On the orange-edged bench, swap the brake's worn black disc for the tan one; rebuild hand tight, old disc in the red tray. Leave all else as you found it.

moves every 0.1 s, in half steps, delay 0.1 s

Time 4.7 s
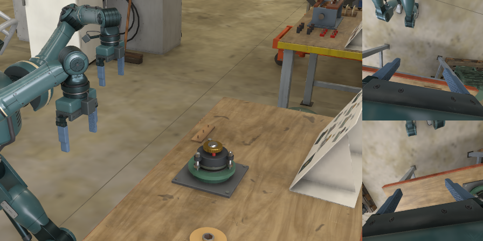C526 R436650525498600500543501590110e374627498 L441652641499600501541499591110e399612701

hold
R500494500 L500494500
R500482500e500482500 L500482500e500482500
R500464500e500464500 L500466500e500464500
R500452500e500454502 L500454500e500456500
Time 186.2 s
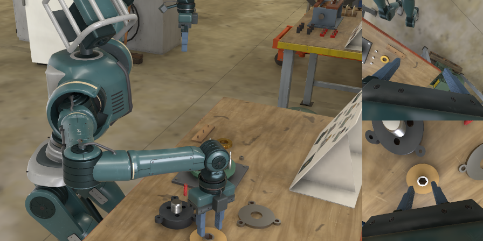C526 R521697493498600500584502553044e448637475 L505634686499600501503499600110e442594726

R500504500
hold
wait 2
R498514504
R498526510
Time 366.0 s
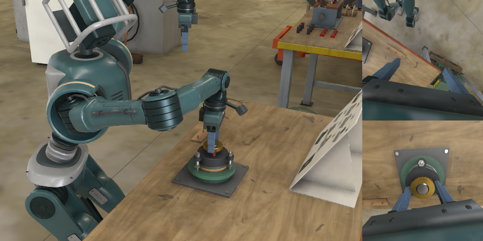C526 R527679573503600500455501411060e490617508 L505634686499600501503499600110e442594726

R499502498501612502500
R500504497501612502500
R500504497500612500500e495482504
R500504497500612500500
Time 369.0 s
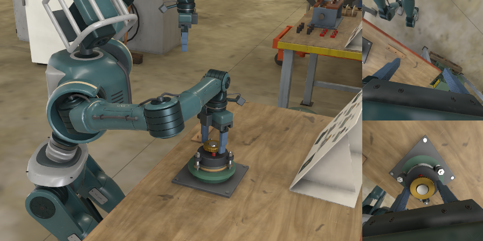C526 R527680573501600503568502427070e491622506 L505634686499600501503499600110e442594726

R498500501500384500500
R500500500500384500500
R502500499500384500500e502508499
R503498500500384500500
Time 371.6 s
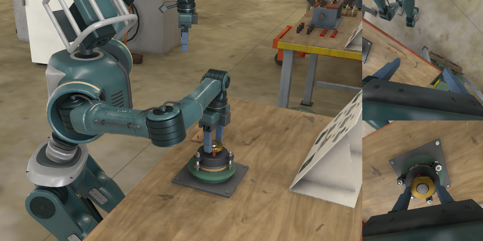C526 R527679573498600501572501570060e492627506 L505634686499600501503499600110e442594726

R497502503501618502500
R498500501501616502500
R498500501501616502500
R498500501500618500500
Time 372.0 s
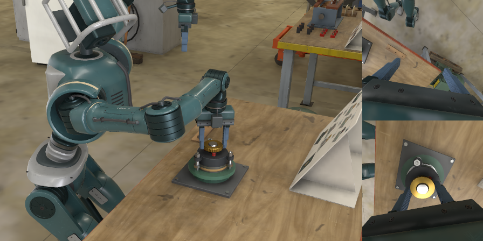C526 R527679573499600502599501489060e492624506 L505634686499600501503499600110e442594726

R500500503501616502500e498484504
R500502503501616502500
R501502502501616502500
R501502502501616502500
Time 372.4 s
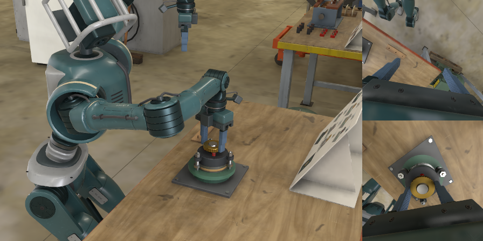C526 R527679573501600502554501416060e491621507 L505634686499600501503499600110e442594726

R501502502500616500500e495482504
R500502500500616500500
R500500500500616500500
R500502500500616500500
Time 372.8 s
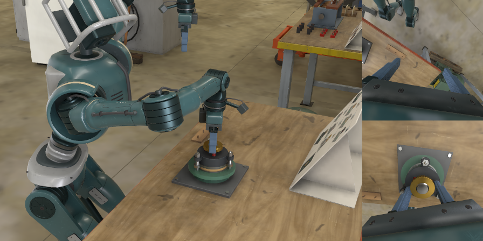C526 R526679573502600500470501405060e490617508 L505634686499600501503499600110e442594726

R500502500500616500500e495480504
R500502500500618500500
R500502500500616500500
R499500498500616500500
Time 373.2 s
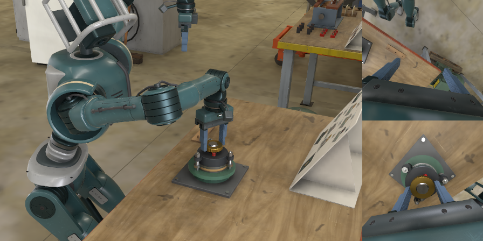C526 R526679573502600499407501464060e489614509 L505634686499600501503499600110e442594726

R499500498500608500500
R499500498500568500500
hold
hold
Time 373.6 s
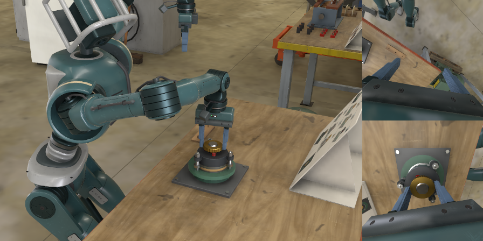C526 R526680573501600498403501525060e489612509 L505634686499600501503499600110e442594726

hold
R499500498500500500515
R499500498500500500511
hold
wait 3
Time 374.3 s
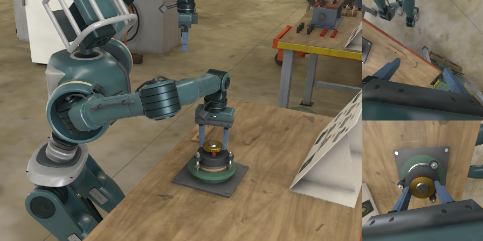C526 R526680573501600498403501526061e489612509 L505634686499600501503499600110e442594726

hold
hold
R500500500500472500500e498498501
R500500500500426500500
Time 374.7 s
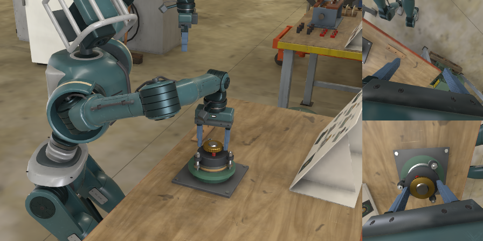C526 R526680573501600498403501523071e489611509 L505634686499600501503499600110e442594726

R500500500500396500500
R500502500500386500500
R500502500499384498500
R500500500500384500500e505514496
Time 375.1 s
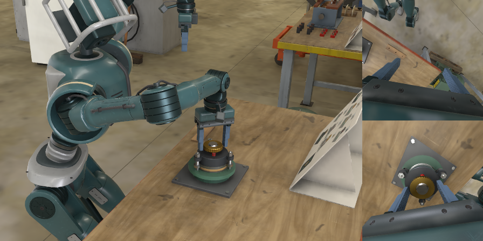C526 R526680573502600499415501448071e490616508 L505634686499600501503499600110e442594726

R500500500500384500500
R500500500502384499500
R500500500500384500500
R500500500500384500500e502512496
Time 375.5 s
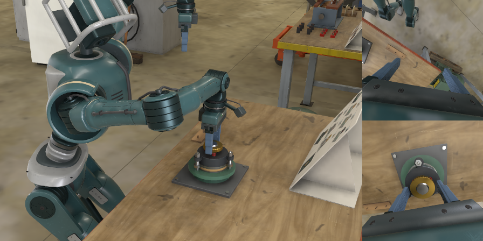C526 R526680573502600501486501401071e491620507 L505634686499600501503499600110e442594726

R500500500500384500500
R499500498500386500500
R500500500500384500500
R500500500500384500500e502508499
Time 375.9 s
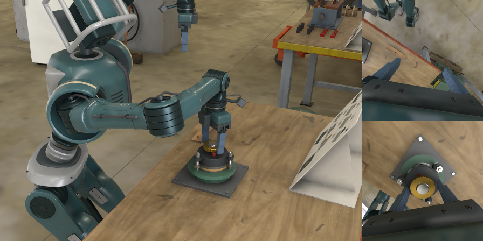C526 R527680573501600502559501419071e491622507 L505634686499600501503499600110e442594726

R500500500500384500500
R500500500500384500500
R500500500500384500500
R500500500500384500500
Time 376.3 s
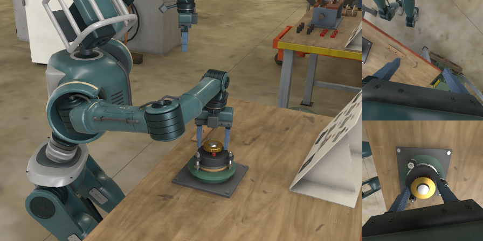C526 R527680573499600502600501505071e492625506 L505634686499600501503499600110e442594726

R501500502500384500500e502508499
R500500500500386500500
R500500500500386500500
R500502500500384500500
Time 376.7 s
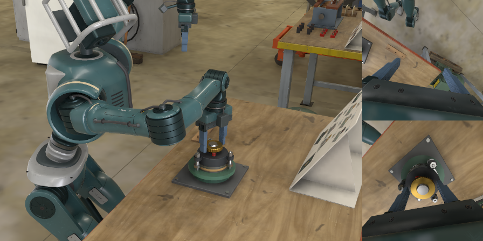C526 R526680573498600500560501580071e492628506 L505634686499600501503499600110e442594726

R500502500500410500500e501502502
R500500500500456500500
hold
hold
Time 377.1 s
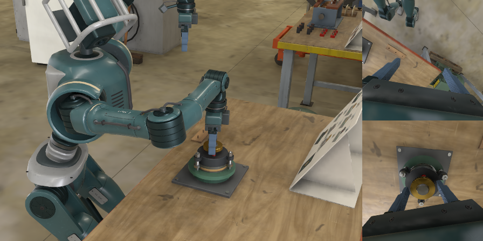C526 R526680573498600499512501599071e493628506 L505634686499600501503499600110e442594726

R500500500500502500460
R500500500500502500460
R500500500500500500460
R500500500500500500460
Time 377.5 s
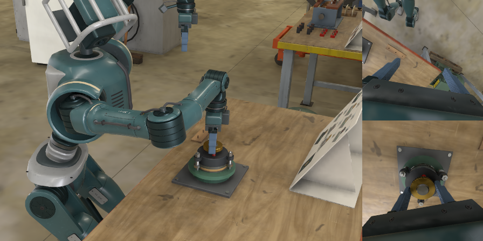C526 R526680573498600499512501599058e493628506 L505634686499600501503499600110e442594726

R500500500500508500490
R500498500500550500490
R502498499500592500490
R502498499500612500500
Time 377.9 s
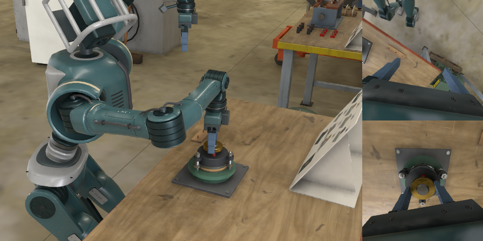C526 R526680573498600500537501593058e492628506 L505634686499600501503499600110e442594726

R502498499500616500500
R502498499500616500500e497482503
R502498499500616500500
R502498499500616500500
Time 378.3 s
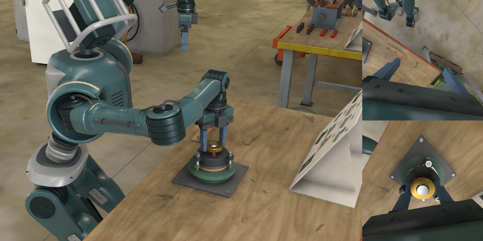C526 R527680573498600502595501531058e492625506 L505634686499600501503499600110e442594726

R502498499500616500500
R499498498500616500500
R499498498500616500500e497484503
R499498498498614501500
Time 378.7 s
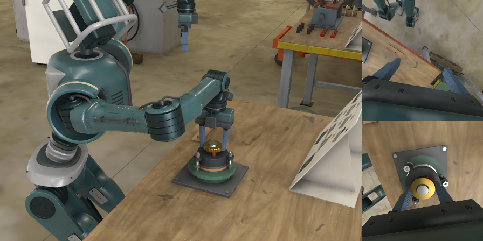C526 R527680573500600503590501456058e492624506 L505634686499600501503499600110e442594726

R499498498498614501500
R499498498500616500500e494480502
R499498498500616500500
R499498498500616500500
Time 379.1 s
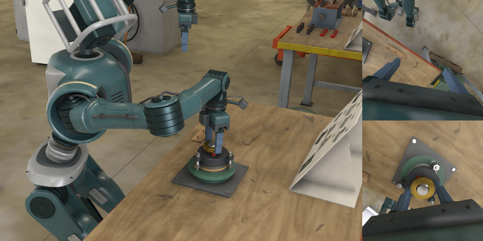C526 R527680573502600502513501401058e491619507 L505634686499600501503499600110e442594726

R497498500500616500500
R497498500500616500500e494480502
R497498500500616500500
R497498500500616500500
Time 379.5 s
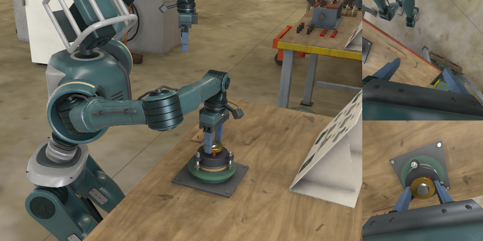C526 R527680573502600499432501427058e490616508 L505634686499600501503499600110e442594726

R497498500500616500500
R497498500500614500500e494478505
R497498500500606500500
R497500500500566500500
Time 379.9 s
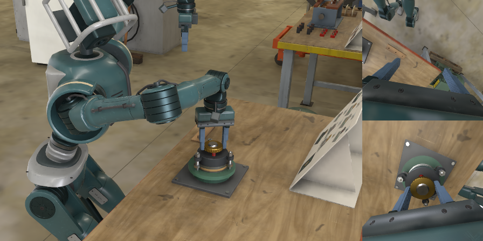C526 R526680573501600498400501495058e489613509 L505634686499600501503499600110e442594726

R500498500500524500500
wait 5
R500496500
hold
hold
R500496500500500500514
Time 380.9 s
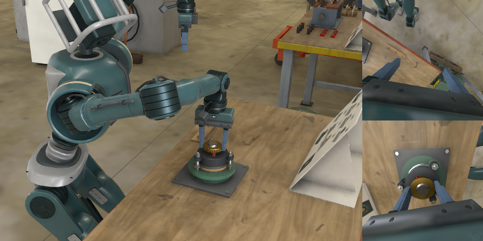C526 R526680573501600498403501525058e489612509 L505634686499600501503499600110e442594726

R500496500500500500512
hold
hold
R500502500500474500500
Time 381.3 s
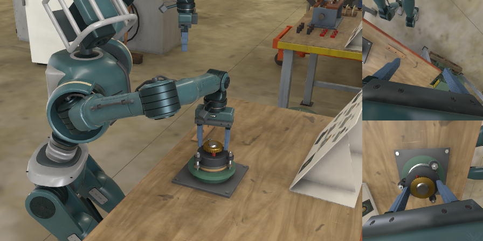C526 R526679573501600498403501525070e489611509 L505634686499600501503499600110e442594726

R498500501500426500500
R498500501500394500500
R500502500500386500500e505516496
R501500502500384500500
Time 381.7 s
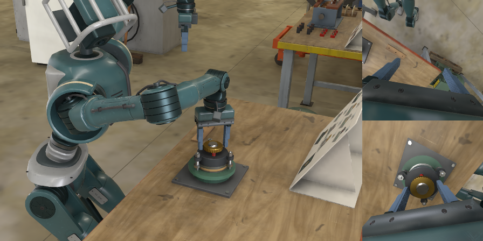C526 R526680573502600499410501457070e490615508 L505634686499600501503499600110e442594726

R501500502500384500500
R500500500500384500500
R500500500500384500500e503514497
R500500500500386500500
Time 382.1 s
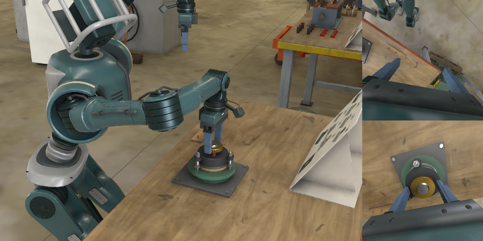C526 R527680573502600501466501406070e490618507 L505634686499600501503499600110e442594726

R500500500500384500500
R500500500500384500500
R500500500500384500500e503512497
R500500500500384500500
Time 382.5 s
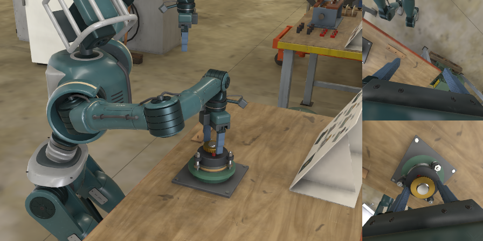C526 R527679573501600502550501414070e491622507 L505634686499600501503499600110e442594726

R499500498500384500500
R500500500500384500500e502510499
R500500500500384500500
R501498502500384500500
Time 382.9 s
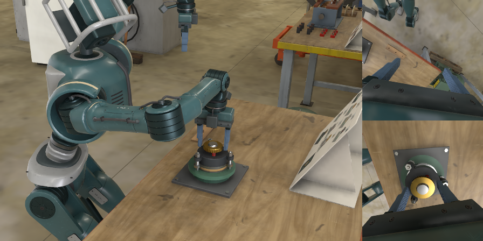C526 R527679573499600502599501484070e492624506 L505634686499600501503499600110e442594726

R500498500500386500500
R500500500500386500500e502508499
R500502500500384500500
R500500500500384500500
